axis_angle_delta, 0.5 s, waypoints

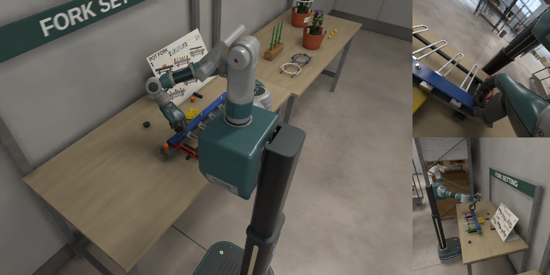R 432 -205 125, 0 -1 -100, -100 9 0, 27, tips 15 25 124, 23 68 125, 6 68 125, -10 43 56, -22 42 51. Base. Camera -218 601 1074, 38 -61 -70, -85 -53 0

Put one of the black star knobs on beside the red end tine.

position: -0.1 0.0 -0.6; rotation: 0.86 0.51 -0.01 0.6; gripper: 1.2; thumb: 0.1 1.3 -0.3; index: -0.1 -0.7 -0.2; middle: 0.0 -0.7 -0.3; ring: 0.0 0.0 0.0; little: 0.1 -0.1 0.1
base: 0.0 0.0 0.0
